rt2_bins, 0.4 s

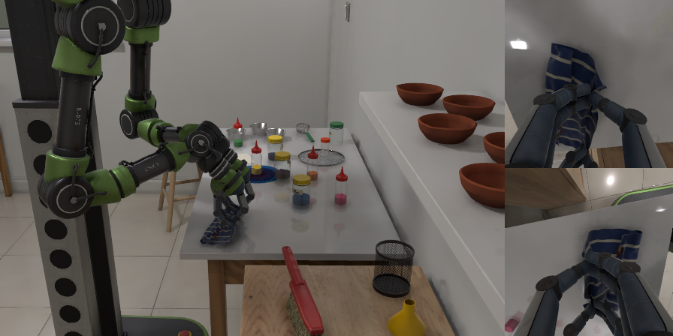R 355 -68 55, 10 1 -100, -99 4 -9, 0, tips 0 -2 143, 12 3 145, -12 4 145. L 360 46 41, 8 1 -100, 100 -4 8, 0, tips 0 6 142, 12 -6 144, -12 -6 144. Base. Camera 507 -1347 728, -7 93 -37, 100 7 -1

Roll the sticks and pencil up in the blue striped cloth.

0 120 129 134 129 121 128 255 128 128 128 128 128 128 128 128 128 121 129 135 128 122 128 255 128 128 128 128 128 128 128 128 128 128 128 128
